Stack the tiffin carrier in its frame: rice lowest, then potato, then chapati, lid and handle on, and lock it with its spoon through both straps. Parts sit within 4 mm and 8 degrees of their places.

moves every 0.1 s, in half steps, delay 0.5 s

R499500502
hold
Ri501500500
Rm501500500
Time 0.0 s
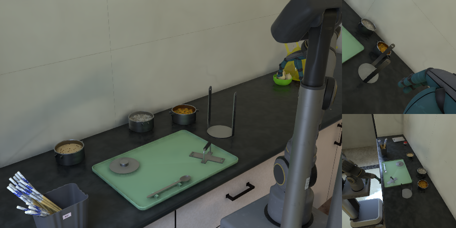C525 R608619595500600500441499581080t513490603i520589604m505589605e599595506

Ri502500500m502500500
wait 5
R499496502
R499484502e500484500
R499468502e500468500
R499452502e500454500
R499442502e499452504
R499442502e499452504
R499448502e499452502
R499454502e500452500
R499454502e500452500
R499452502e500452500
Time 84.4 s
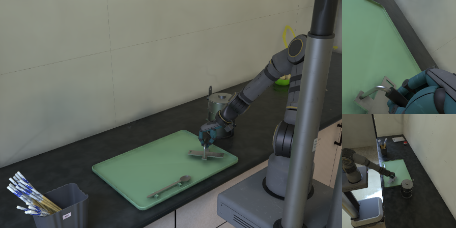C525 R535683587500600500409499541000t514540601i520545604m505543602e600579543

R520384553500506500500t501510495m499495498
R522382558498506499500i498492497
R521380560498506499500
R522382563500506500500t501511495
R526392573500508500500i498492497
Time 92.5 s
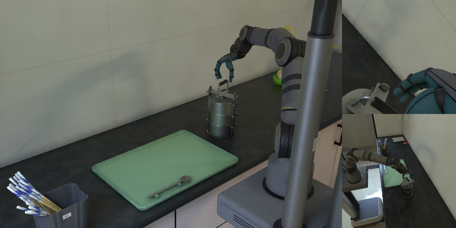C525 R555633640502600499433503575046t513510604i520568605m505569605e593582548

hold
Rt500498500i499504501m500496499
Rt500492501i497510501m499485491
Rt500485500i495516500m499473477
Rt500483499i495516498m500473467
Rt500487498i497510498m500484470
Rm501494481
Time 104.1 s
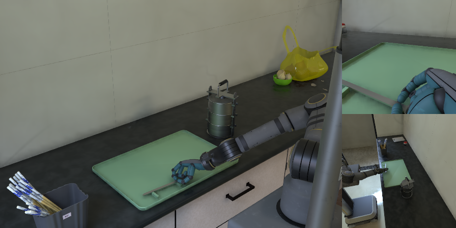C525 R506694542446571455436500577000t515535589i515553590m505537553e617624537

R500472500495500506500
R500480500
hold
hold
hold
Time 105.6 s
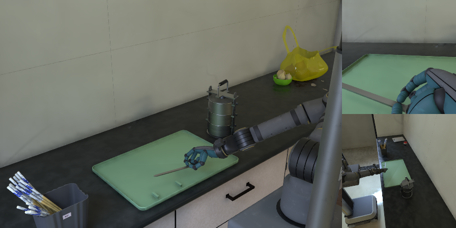C525 R518682549437567461448500585000t515535589i515553591m505538553e627616530

R579472553500530500500
R580470551500530500500
R581472549498532499500
R582472548498532499500
R582472546498532499500
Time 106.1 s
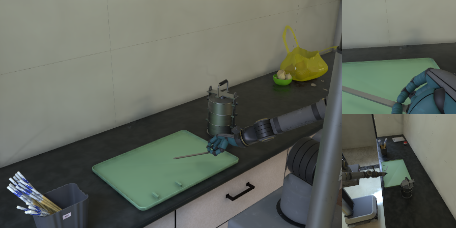C525 R536676562430568477470501595000t515535589i515553591m505538553e638608517

R586472543498532499500
R583470544501532498500
R581468545501532498500
R581468545498530499500
R582468546498530499500
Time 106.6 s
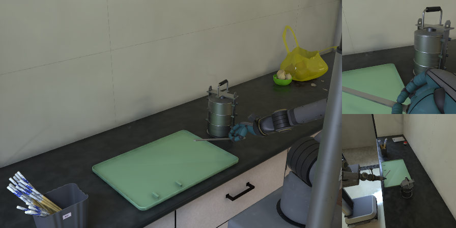C525 R555669575427568494495502600000t515535589i515553591m505538553e642600506

R580470547498530499500
R581470549498532499500
R581470549498532499500
R576470550500530500500
R564472553500528500500
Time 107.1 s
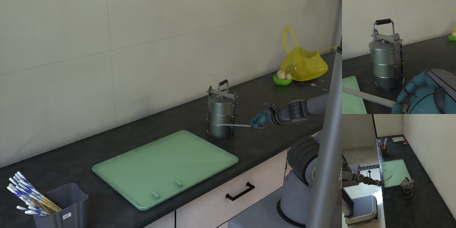C525 R575662586428568512520503598000t515535589i515553591m505538553e641592496

R546476554500526500500
R514482548499518497500
R489488539
R482494525501504498500
hold
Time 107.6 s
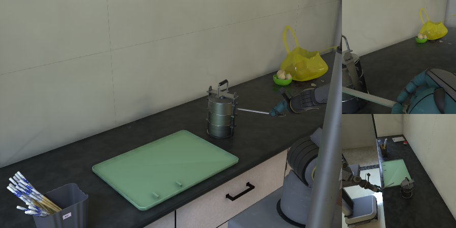C525 R594655598433569529544504590000t515535589i515553591m505538553e634584494

hold
R498500499
hold
hold
R497500501502500501500
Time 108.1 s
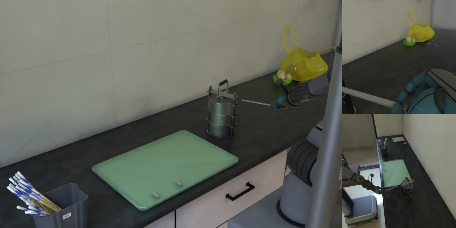C525 R596652607437569536553504585000t515535589i515553591m505538553e626581500

R497500501502502501500
R497500501504502502500
R497498501504504500500
R499500502506504501500
R497500501
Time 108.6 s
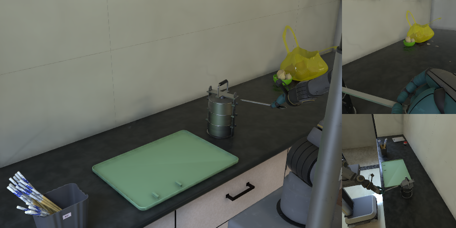C525 R596652607437569536553504585000t515535589i515553591m505538553e627581500

R497500501504502502500
R496498500504502502500
R497498501505504502500
R497498503506504501500
R490500507
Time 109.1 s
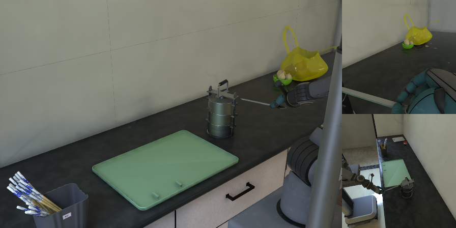C525 R596652607438567540555501583000t515535589i515553591m505538553e632585499

R484502511
R484502511
Rt500503499i501495498
hold
hold
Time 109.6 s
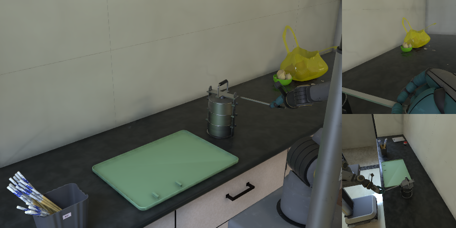C525 R595651607438565544557499582000t515535589i515553591m505538553e637589499

R493498506502500501500
R485500513
R482500516
R482502516
R483500514
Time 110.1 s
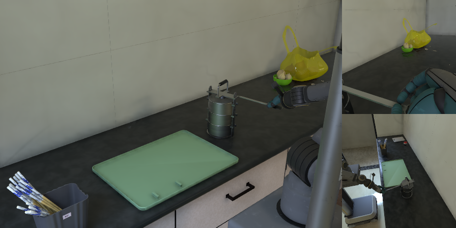C525 R593652609438565544557499582000t515535590i515553591m505538552e637590501

R481498513t500505498
R484498511
hold
hold
Rt501503498i500497499
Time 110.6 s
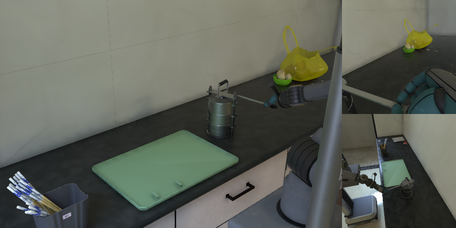C525 R590652611438565545557498582000t515535590i515552591m505538552e637592503

hold
Rt500498502i500498502m500499510
Ri500497502
Ri500497501
Ri501495500
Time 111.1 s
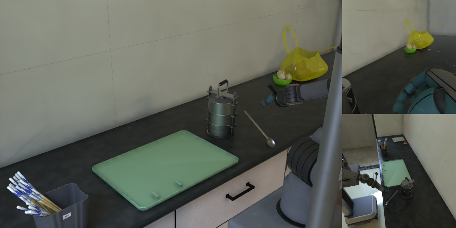C525 R588652613438564545557498582000t515539589i516549590m505538552e635592506

Rt500501499i500499499
Rt501504498i501497498m500500499
R501508503500496500500i501497497
R508534510500484496500t500499499i500500499
R515566520497472492500t500491501i499506500m500500501
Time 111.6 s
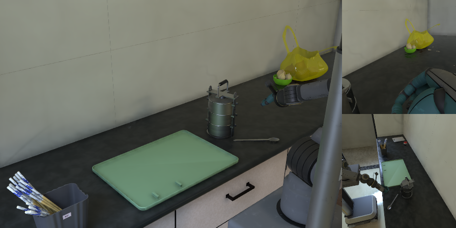C525 R588652613438564545557498582000t515536591i515547592m505536562e635592506

R524598530497458488500t500487500i499509500
R526618536496448485500i499508500
R529628537496442485500
R526622534496446485500
R523602526495456487500
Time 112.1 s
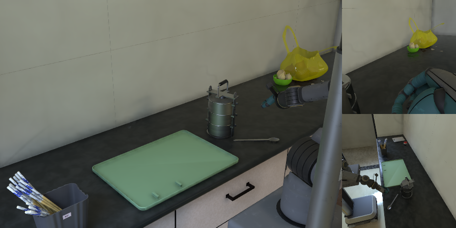C525 R589655614436565541552497585000t515536590i516546591m505536561e636593506

R515574515498468490500
R507538508499482493500
R503514503
hold
hold
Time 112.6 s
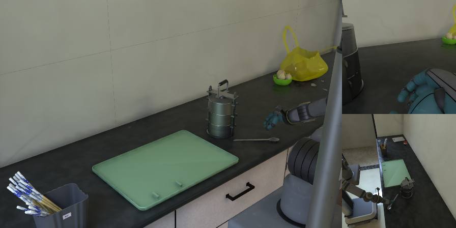C525 R595683621433574511513497599009t515524590i515555591m505536562e635609522

hold
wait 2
R497498501
hold
R497498501
hold
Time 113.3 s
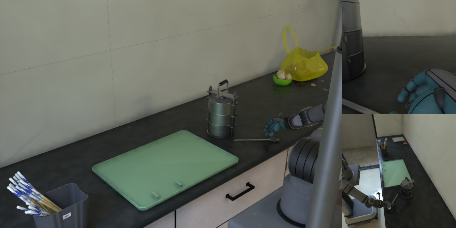C525 R597690622435576503501497600009t515524590i515555591m505536562e631617528

hold
R498518499497500501500
R499534497
R499540497496502500500
R501530498
R501518498
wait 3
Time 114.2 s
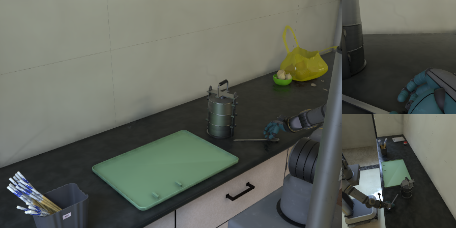C525 R597694622435576502501499600009t515524590i515555591m505536562e631619528

hold
R500502500
hold
hold
R499500502
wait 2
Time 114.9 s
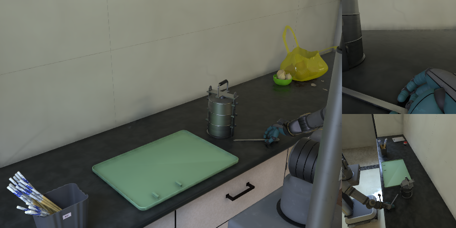C525 R597697622435576502502500600009t515524590i515555591m505536562e631621529

hold
hold
R498500499
hold
hold
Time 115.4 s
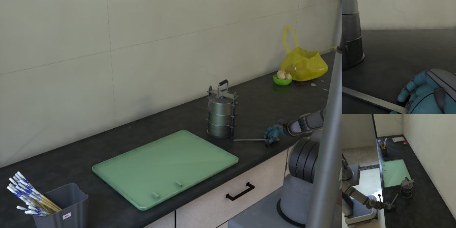C525 R597698622435576502502500600009t515524590i515555591m505536562e631622529

R500500500
hold
hold
hold
hold
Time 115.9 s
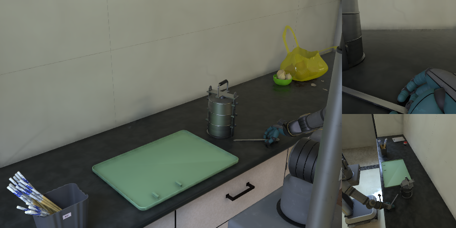C525 R597698622435576502502500600009t515524590i515555591m505536562e631622529

Rt500505500i500496500
hold
Ri500496500
Ri501496500
Rt500496500i501496500
Ri501496500
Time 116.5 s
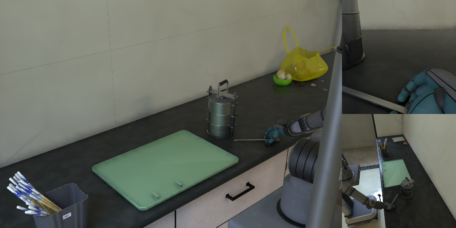C525 R597698622435576502502500600009t515524590i515555591m505536562e631622529

Ri500496500
Ri500496500
Rt500501499i500499499
Rt500504499i500498498m500500498
R498500499t500506498i500497497m500500497
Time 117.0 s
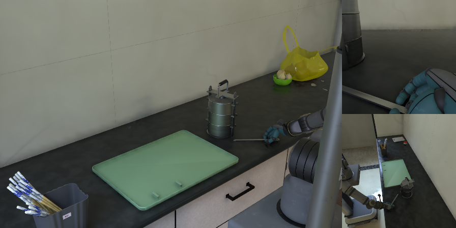C525 R597698622435576502502500600002t515528590i516549591m505536562e631622529

hold
Rt500503500i500498500m500500497
hold
Rt500501500i500499500m500500497
hold
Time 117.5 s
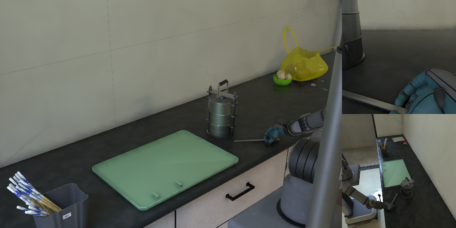C525 R597698622435576502502500600002t515526590i516546591m505536562e631622529

hold
Rt500502499i500498499
hold
hold
hold
hold
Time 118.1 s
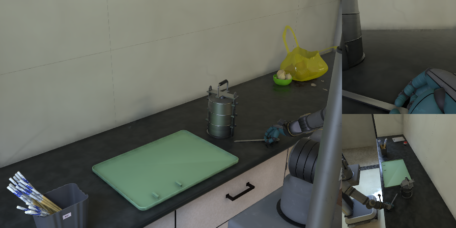C525 R597698622435576502502500600001t515528590i516545591m506536556e631622529

R500498500
R500494500
R500488500501500503500
R499482502500500504500
R499478502499500506500
R499474502499500506500
R499474502500500509500
R499474502501500507500
R499482502500500504500
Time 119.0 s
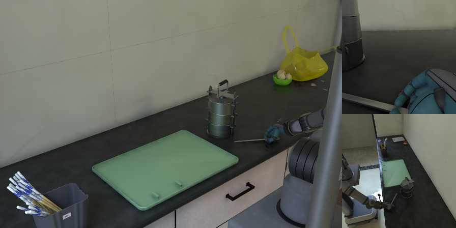C525 R597696622435576502502500600001t515528590i516545591m506536556e631621529

hold
R498498499
hold
hold
R499496497502502501500
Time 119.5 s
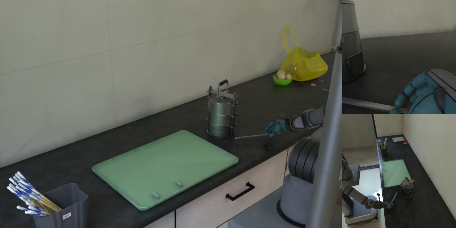C525 R597691622431572502502500600001t515528590i516545591m506536556e632620528

R500492496502504501500
R501488494502506501500
R500488496502506501500
R498486495502506501500
R498486495502506501500
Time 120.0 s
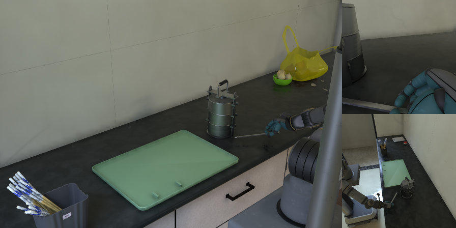C525 R597690622430572502502500600001t515528590i516545591m506536556e632619527

R498486495502508501500
R500488496
R498488495503506499500
R500488496503506499500
R500486496502508501500
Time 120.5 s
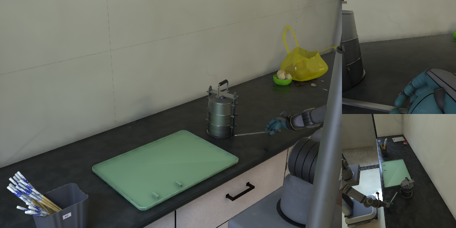C525 R597687621430571506507498600001t515528590i516545591m506536556e634617525

R498486495502508501500
R500486496
R498486495502506501500
R498486495502506501500
R498488495502506501500
